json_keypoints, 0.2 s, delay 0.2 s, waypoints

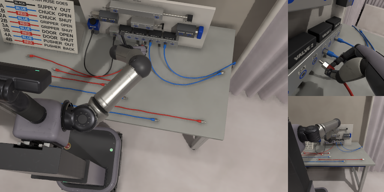R 532 -326 855, 59 -5 -81, -8 -100 0, 2, tips 16 28 104, 13 48 105, 5 37 53, -9 36 47. Base. Camera -178 -425 2281, 30 4 -95, 9 -100 -2
{"arm": {"points": [461.6, -320.5, 952.1, 532.9, -314.9, 855.0, 531.0, -337.1, 855.0], "thumb": [15.6, 28.0, 104.3], "index": [13.3, 48.4, 105.2], "middle": [5.4, 37.5, 52.7], "ring": [-8.7, 36.0, 47.1]}, "base": [0.0, 0.0, 0.000]}

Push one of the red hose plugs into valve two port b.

{"arm": {"points": [469.5, -317.5, 948.6, 540.2, -313.9, 851.3, 538.5, -333.9, 851.3], "thumb": [14.4, 37.4, 101.3], "index": [15.4, 38.5, 101.4], "ring": [-8.7, 35.7, 47.8]}, "base": [-0.2, 0.0, -0.001]}
